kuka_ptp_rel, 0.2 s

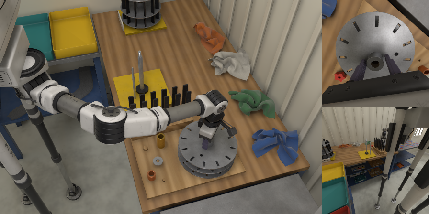R joints 46 100 -107 75 -75 77 59, 844 -105 925, 0 0 -100, -53 -85 0, 53. Torso joints 687. Base. Camera 616 -812 1987, 4 64 -77, 100 -7 0

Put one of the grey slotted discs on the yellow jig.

PTP_REL {A1 -0.03, A2 -0.02, A3 -0.01, A4 -0.06, A5 0.00, A6 0.01, A7 -0.03}
GRIP(30.4)
